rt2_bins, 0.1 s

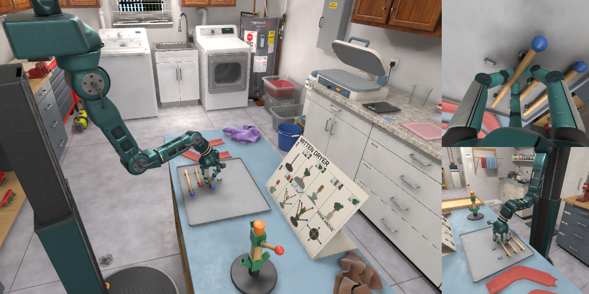R 502 28 34, 0 1 -100, -96 29 0, 20, tips 0 -12 153, 18 11 152, -18 11 154. Base. Camera 7 -872 834, 45 73 -52, 85 -52 1

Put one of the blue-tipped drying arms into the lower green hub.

0 128 128 129 128 128 128 247 128 128 128 128 128 128 128 128 128 128 128 128
